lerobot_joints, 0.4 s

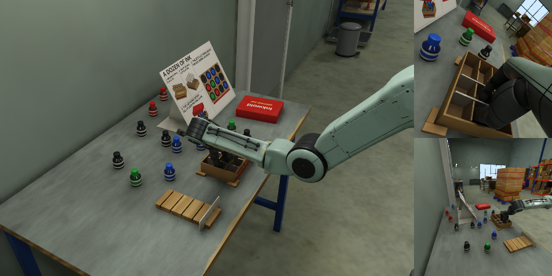R joints -41 30 59 -42 -94 95, 616 268 44, 6 -8 -100, 56 -82 10, 6, tips 19 38 149, 21 74 150, 8 53 85, -14 48 77. Torso joints 780. Base. Camera -359 581 842, 80 -21 -56, -26 -97 -1
{"j1.pos": -40.7, "j2.pos": 30.0, "j3.pos": 59.4, "j4.pos": -42.4, "j5.pos": -93.7, "j6.pos": 95.3, "grip.pos": 5, "thumb_x.pos": 19.4, "thumb_y.pos": 38.5, "thumb_z.pos": 148.6, "index_x.pos": 21.0, "index_y.pos": 74.0, "index_z.pos": 149.7, "middle_x.pos": 8.3, "middle_y.pos": 53.1, "middle_z.pos": 85.0, "ring_x.pos": -13.6, "ring_y.pos": 48.3, "ring_z.pos": 77.4, "t1.pos": 780.0, "forward.pos": 0.0, "left.pos": 0.0, "turn_left.pos": 0.0}

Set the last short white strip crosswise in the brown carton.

{"j1.pos": -42.0, "j2.pos": 28.1, "j3.pos": 67.8, "j4.pos": -42.9, "j5.pos": -98.2, "j6.pos": 90.8, "grip.pos": 5, "thumb_x.pos": 19.9, "thumb_y.pos": 38.9, "thumb_z.pos": 148.6, "index_x.pos": 20.6, "index_y.pos": 73.9, "index_z.pos": 149.6, "middle_x.pos": 7.4, "middle_y.pos": 52.9, "middle_z.pos": 88.9, "ring_x.pos": -13.7, "ring_y.pos": 49.0, "ring_z.pos": 78.9, "t1.pos": 780.0, "forward.pos": 0.2, "left.pos": 0.0, "turn_left.pos": 0.0}
